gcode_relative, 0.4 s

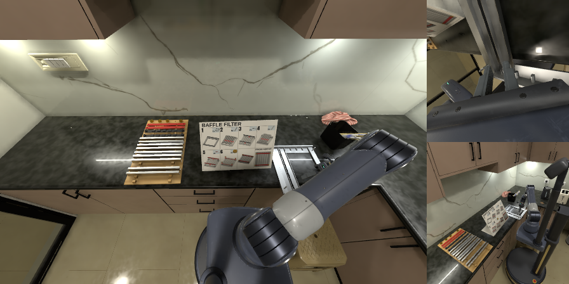R 338 -339 69, -6 68 -74, 1 -74 -68, 21. Base. Head 0 52. Camera 16 152 787, 62 0 -78, 0 -100 0

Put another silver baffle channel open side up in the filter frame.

G91 G1 X-0.7 Y-0.9 Z12.3 A-0.7 B0.5 C0.5 S21.1
